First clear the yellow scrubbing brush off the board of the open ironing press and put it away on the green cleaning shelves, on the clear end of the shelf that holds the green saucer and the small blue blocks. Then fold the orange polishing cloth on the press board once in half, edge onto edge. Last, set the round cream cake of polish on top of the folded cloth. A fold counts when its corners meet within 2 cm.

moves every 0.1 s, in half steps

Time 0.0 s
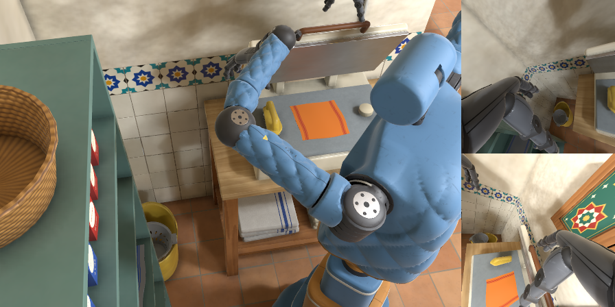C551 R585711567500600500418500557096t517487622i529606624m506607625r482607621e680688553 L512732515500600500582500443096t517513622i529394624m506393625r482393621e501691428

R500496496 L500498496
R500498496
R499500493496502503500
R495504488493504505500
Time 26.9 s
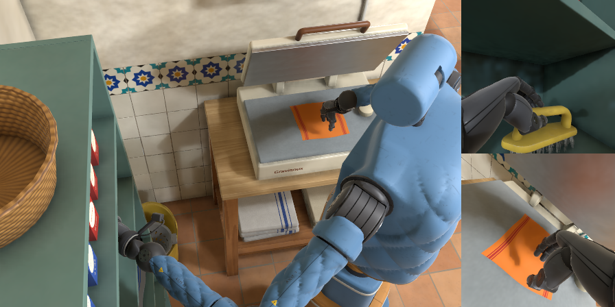C551 R593842572503600490481510598040t517518624i526575625m506575625r485575621e670761548 L410760417459551575583555508019t517471623i525438625m506433625r487443621e511748336

Lt500501500i500498500m500498500r500497500
Lt500502500i500497500m500498500r500497500
Lt500507500i501492500m500494500r499491500
Lt500512500i501486500m500490500r499485500
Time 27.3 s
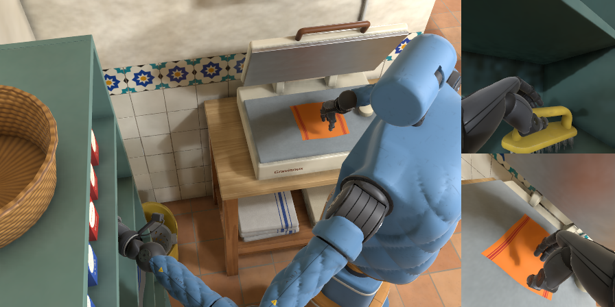C551 R593842572503600490481510598040t517518624i526575625m506575625r485575621e670761548 L410760417459552575583555507029t517476623i525432625m506429625r486436621e511748336

Lt500512500i501489500m500493500
Lt500506500i500495500m500497500r499491500
Lt500501500
hold
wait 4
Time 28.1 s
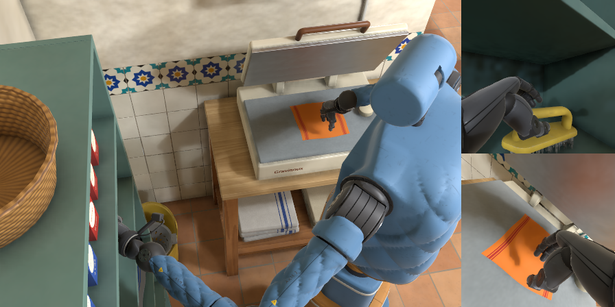C551 R593842572503600490481510598040t517518624i526575625m506575625r485575621e670761548 L410760417459552575583555507043t517483623i526424625m506424625r485424621e511748336

L508492493
L522482473
L539476460
L561478470
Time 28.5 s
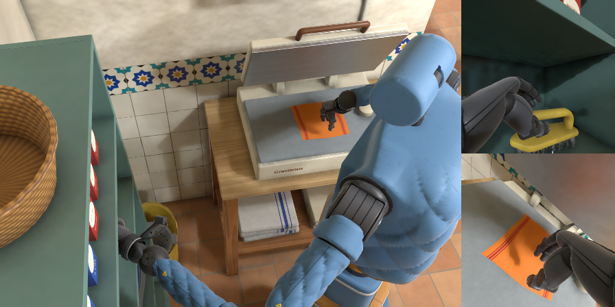C551 R593842572503600490481510598040t517518624i526575625m506575625r485575621e670761548 L414757412459552575583555508043t517483623i526424625m506424625r485424621e515745331

L579484487
L590490503
L600496515e560532474
L602498519
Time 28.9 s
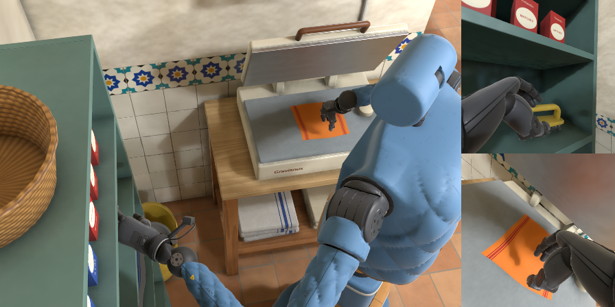C551 R593842572503600490481510598040t517518624i526575625m506575625r485575621e670761548 L432755412459552575583555508043t517483623i526424625m506424625r485424621e527748323

L597496516
L580496513
L559498510
L532498504
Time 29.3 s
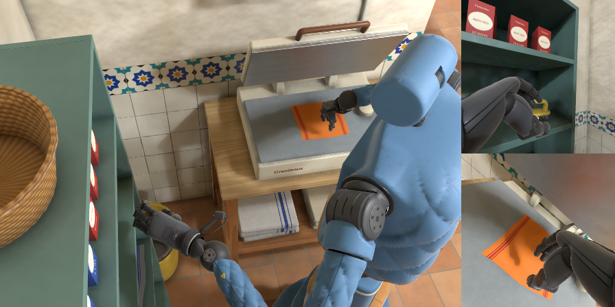C551 R593842572503600490481510598040t517518624i526575625m506575625r485575621e670762548 L449755415459552575583555508043t517483623i526424625m506424625r485424621e537754321

L512498500500500500500
L503498499
hold
Rt499495500i499494500m500495500r500501500
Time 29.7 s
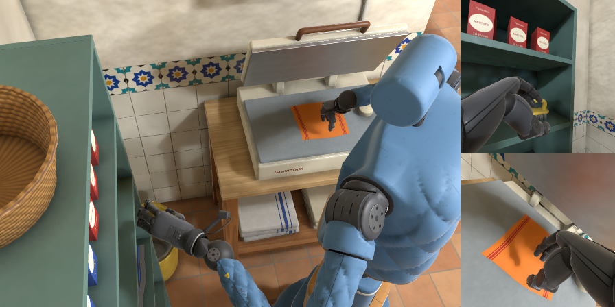C551 R593842572503600490481510598040t517518624i526575625m506575625r485575621e669762548 L451755415459552575583555508043t517483623i526424625m506424625r485424621e538754320

Rt497483500i500495501m500493500
Ri500495501m500493500
Rt498488500i500495501
Rt499495499i500495500
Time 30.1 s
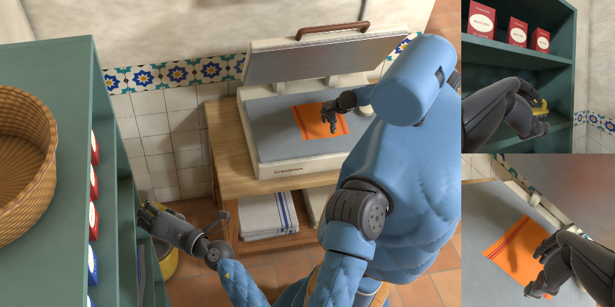C551 R593842572503600490481510598050t514501624i525568626m506567625r485576621e670762548 L451755415459552575583555508043t517483623i526424625m506424625r485424621e538754320

Ri500495500
Ri499494500
Ri499494500
Ri499493499
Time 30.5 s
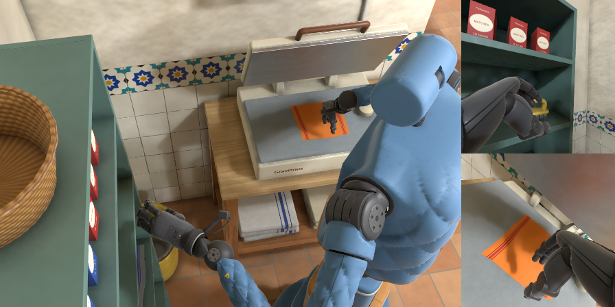C551 R593842572503600490481510598047t514500623i525561626m506567625r485576621e670761548 L451755415459552575583555508043t517483623i526424625m506424625r485424621e538754320

hold
Ri500497499
hold
hold
R501522494
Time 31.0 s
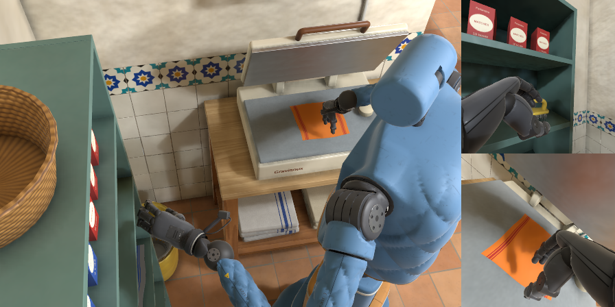C551 R593842572503600491481510598045t514500623i524557625m506567625r485576621e670761548 L451755415459552575583555508043t517483623i526424625m506424625r485424621e538754320

R501544489499500502500
R502544492
R501530498
R501514498
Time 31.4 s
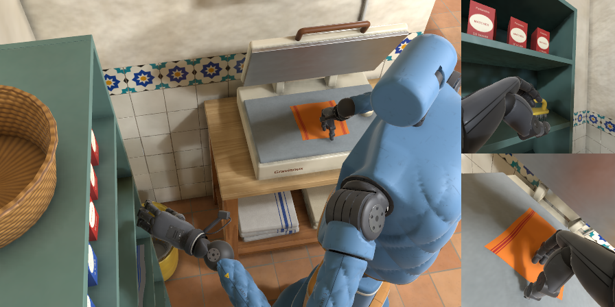C551 R592851571502600490481510598044t514500623i524556624m506565624r485576621e668766545 L451755415459552575583555508043t517483623i526424625m506424625r485424621e538754320

R502504497
hold
hold
R507504476
R510504453500500500500
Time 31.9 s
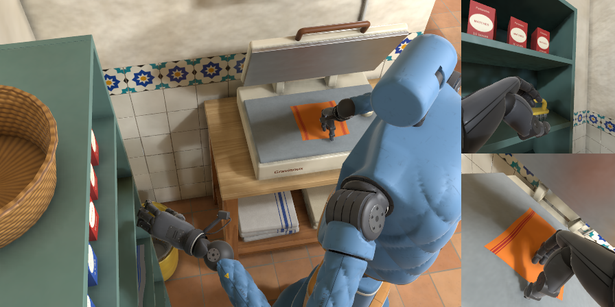C551 R593851570502600491481509598044t514500623i524556624m506565624r485576621e668767545 L450755415459552575583555508043t517483623i526424625m506424625r485424621e538754320

R515504437502502501500
R516504431503502502500
R515504433506502501500
R514506439511502501500
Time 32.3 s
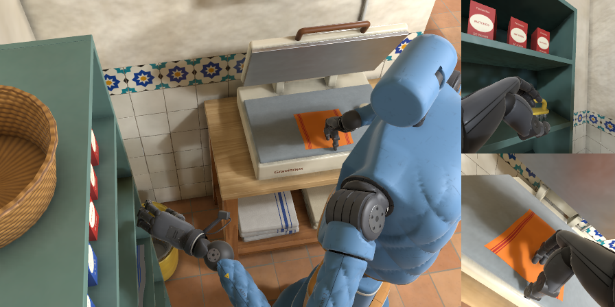C551 R595851557501600495482505598044t514500623i524556624m506566624r485576621e671769540 L451755415459552575583555508043t517483623i526424625m506424625r485424621e538754320

R512506454515502502500
R510506466519500504500e501518478
R508506474521500503500
R508506477521500503500
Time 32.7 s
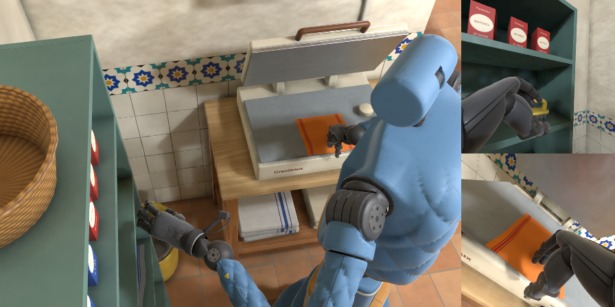C551 R596851550498600509482491598045t514500623i524557625m506567625r485576621e672774535 L451755415459552575583555508043t517483623i526424625m506424625r485424621e538754320

R507508479523500504500
R507508479528500504500
R508510482532500504500
R506510485536500506500
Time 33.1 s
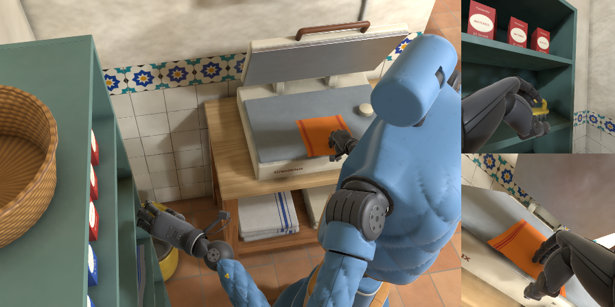C551 R596852547495595530483470594046t514500623i525559625m506567625r485576621e671779528 L451755415459552575583555508043t517483623i526424625m506424625r485424621e538754320

R506510490536500506500
R505508491531500506500
R506506494525500505500
R505506496519500504500
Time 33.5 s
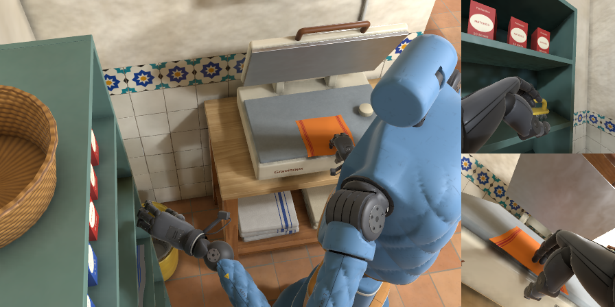C551 R597853546491585551485448584046t514500623i525559625m506567625r485576621e669784521 L450755415459552575583555508043t517483623i526424625m506424625r485424621e538754320

R504504497511500501500
R503502499
hold
hold
Rt503520501
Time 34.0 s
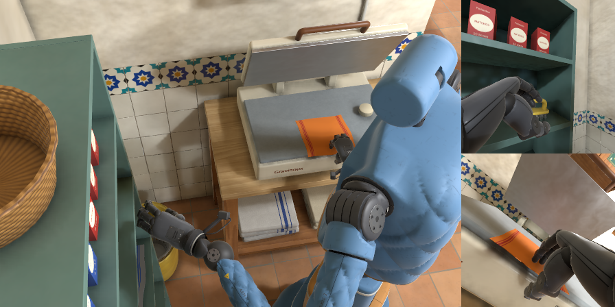C551 R597853546490583555485444581046t514500623i525559625m506567625r485576621e668785519 L451755415459552575583555508043t517483623i526424625m506424625r485424621e538754320

Rt503520502
Rt504525499
Rt504524497
Rt504523496
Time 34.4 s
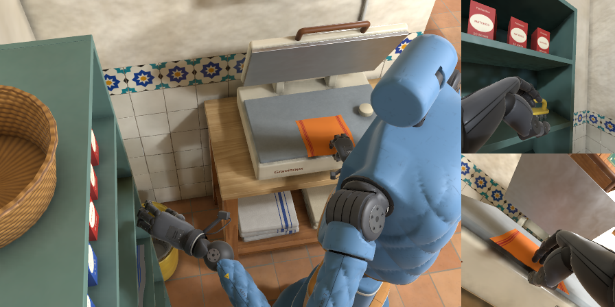C551 R597853546490583555485444581019t518528623i525559625m506567625r485576621e668785519 L451755415459552575583555508043t517483623i526424625m506424625r485424621e538754320

Rt504519496
Rt503517495
Rt504520493
Rt504522490
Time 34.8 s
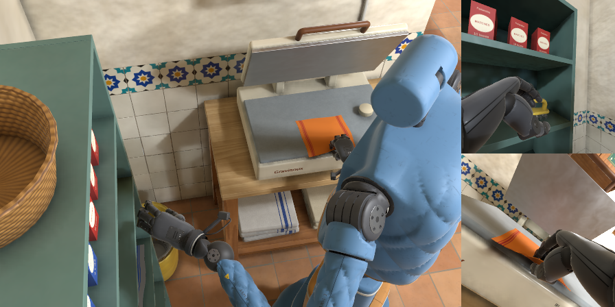C551 R597853545490583555485444582005t521542621i525561626m506567625r485576621e668785519 L451755415459552575583555508043t517483623i526424625m506424625r485424621e538754320

Rt504522489
Rt504522488
Rt504522487
Rt505522486
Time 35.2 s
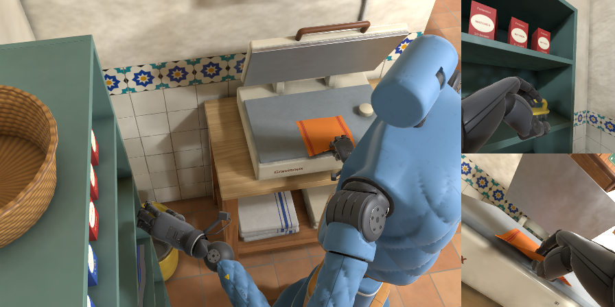C551 R597853544490583555485445582000t522548619i525564626m506567625r485576621e668785519 L451755415459552575583555508043t517483623i526424625m506424625r485424621e538754320

R500496516497502501500t505522486
R500486521489502499500
R499474527481500496500t504520487
R497464533475500495500t504520488
